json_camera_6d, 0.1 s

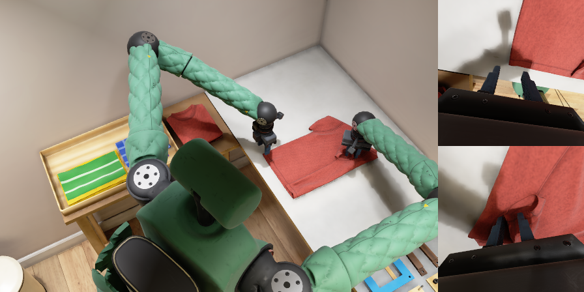R 545 33 1903, 1 57 82, -95 -24 18, 27. L 182 5 1894, 5 60 80, 46 69 -55, 44. Base. Camera 1620, -4 -57 -82
{"right": {"position": [0.545, 0.033, 1.903], "rotation": [-0.298, 0.786, -0.541, -0.955, -0.237, 0.180], "gripper": 0.027}, "left": {"position": [0.182, 0.005, 1.894], "rotation": [0.884, -0.397, 0.246, 0.464, 0.692, -0.553], "gripper": 0.044}, "base": [0.000, 0.000, 0.000]}

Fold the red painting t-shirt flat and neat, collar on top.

{"right": {"position": [0.545, 0.034, 1.902], "rotation": [-0.297, 0.791, -0.535, -0.954, -0.222, 0.202], "gripper": 0.027}, "left": {"position": [0.182, 0.005, 1.894], "rotation": [0.884, -0.396, 0.246, 0.464, 0.691, -0.554], "gripper": 0.044}, "base": [0.000, 0.000, 0.000]}
